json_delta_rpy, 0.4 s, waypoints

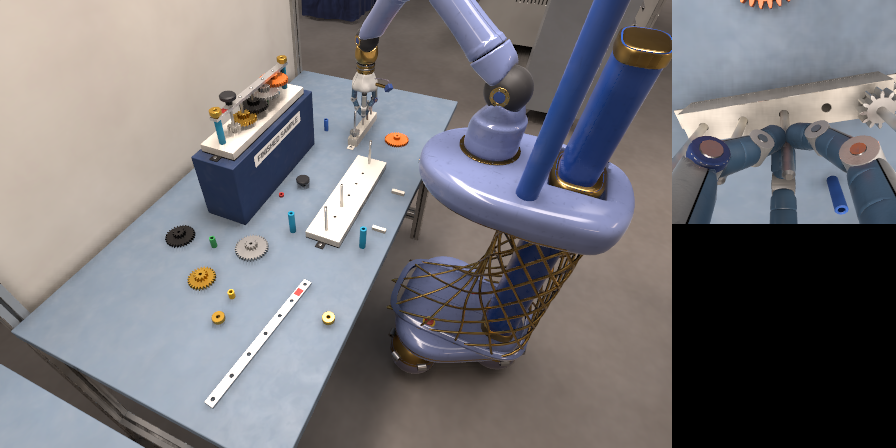R 508 -176 80, 0 0 -100, 61 80 0, 2, tips 0 -7 146, 9 5 146, -8 4 146. Base. Camera 14 1005 822, 32 -62 -71, -89 -45 0

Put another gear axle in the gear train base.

{"arm": {"position": {"x": -3.1, "y": 6.8, "z": 44.4}, "grip": 0.03, "thumb": {"thumb_x": 0.0, "thumb_y": 13.7, "thumb_z": -7.4}, "index": {"index_x": -18.6, "index_y": -10.8, "index_z": -12.7}, "middle": {"middle_x": 18.3, "middle_y": -10.2, "middle_z": -12.5}}}
